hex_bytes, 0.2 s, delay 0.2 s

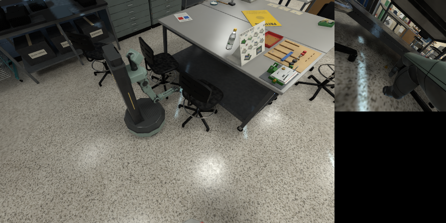R 199 1673 1528, 21 96 17, 76 -27 59, 21, tips 19 28 149, 20 84 150, 8 52 90, -13 48 80. Base. Camera 1841, -2 83 56, 100 3 0

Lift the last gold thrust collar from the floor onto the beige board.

800800800800800800D2580080080080080080080080080080080080082C800800
